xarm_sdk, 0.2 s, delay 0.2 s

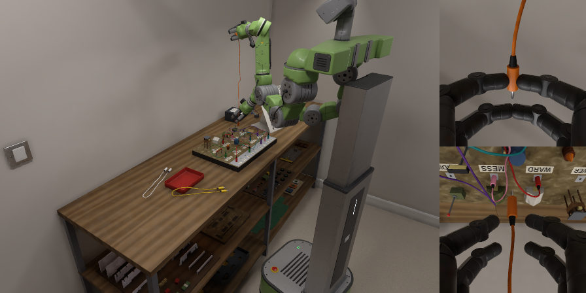R 612 -1 204, 61 11 -78, -21 98 -3, 28, tips 18 -22 147, 18 22 146, -18 21 147, -18 -21 147. L 628 16 701, 95 -25 -17, 18 92 -33, 6, tips 18 11 130, 18 -11 131, -18 -6 130, -18 6 130. Base. Camera -581 1256 921, 65 -60 -47, -68 -73 0
right.set_servo_cartesian([612.3, -1.3, 203.5, -177.7, 38.5, -166.5])
right.set_gripper_position(186)
right.move_thumb(18.2, -21.8, 146.8)
right.move_index(18.4, 21.7, 146.4)
right.move_middle(-18.4, 21.4, 146.6)
right.move_ring(-18.4, -21.5, 146.6)
left.set_servo_cartesian([628.4, 15.6, 701.0, -117.1, 67.9, -130.2])
left.set_gripper_position(40)
left.move_thumb(18.0, 10.6, 130.3)
left.move_index(18.4, -11.4, 130.5)
left.move_middle(-18.4, -5.8, 130.4)
left.move_ring(-18.4, 5.8, 130.2)
base.move(0.0, 0.0, 0.0)

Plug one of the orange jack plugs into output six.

right.set_servo_cartesian([611.5, -0.7, 203.7, -177.7, 38.5, -166.5])
right.set_gripper_position(75)
right.move_thumb(18.2, -12.2, 146.8)
right.move_index(18.4, 13.8, 146.4)
right.move_middle(-18.4, 12.8, 146.6)
right.move_ring(-18.4, -12.9, 146.6)
left.set_servo_cartesian([628.6, 15.7, 700.9, -117.2, 67.9, -130.3])
left.set_gripper_position(0)
left.move_thumb(18.1, 7.3, 128.0)
left.move_index(19.4, -6.2, 128.2)
left.move_middle(-18.4, 0.1, 127.2)
left.move_ring(-18.4, 0.5, 127.0)
